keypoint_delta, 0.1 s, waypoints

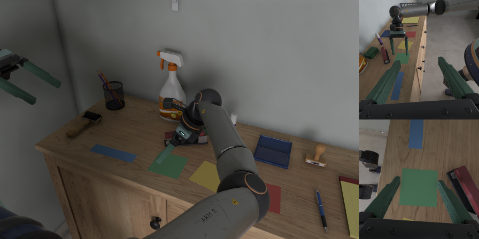R -32 520 626, -48 86 18, 38 1 92, 80. L -320 291 569, 86 46 -23, -25 -2 -97, 80. Camera 576, 1 54 84, 100 -1 0

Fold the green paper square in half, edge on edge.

R506530501501499500501499500 L500500500
